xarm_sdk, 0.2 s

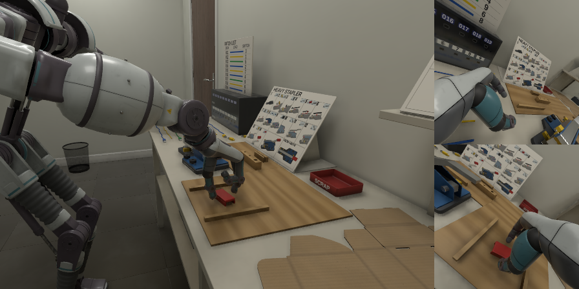R 651 -463 38, 0 1 -100, 94 34 0, 29, tips 21 24 154, 22 92 154, 9 54 93. L 626 165 83, 15 -88 -45, -98 -17 0, 34, tips 21 -20 153, 21 -95 154, 9 -55 93. Camera 534 -1143 385, 14 95 -30, 99 -14 0
right.set_servo_cartesian([651.3, -462.8, 37.8, -179.9, -0.4, 110.1])
right.set_gripper_position(206)
right.move_thumb(21.3, 23.7, 153.6)
right.move_index(21.9, 91.9, 154.5)
right.move_middle(8.8, 54.0, 93.3)
left.set_servo_cartesian([626.4, 165.4, 83.2, 179.7, -63.6, -79.7])
left.set_gripper_position(245)
left.move_thumb(21.1, -20.3, 153.3)
left.move_index(21.4, -95.4, 154.5)
left.move_middle(8.6, -54.6, 93.1)

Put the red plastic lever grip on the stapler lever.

right.set_servo_cartesian([651.3, -462.9, 33.8, -179.9, -0.4, 110.0])
right.set_gripper_position(202)
right.move_thumb(21.4, 23.7, 153.6)
right.move_index(21.8, 91.3, 154.4)
right.move_middle(8.8, 54.0, 93.4)
left.set_servo_cartesian([626.5, 165.3, 83.2, 179.7, -63.6, -79.7])
left.set_gripper_position(247)
left.move_thumb(21.2, -20.0, 153.3)
left.move_index(20.8, -95.8, 154.4)
left.move_middle(8.6, -54.5, 93.1)
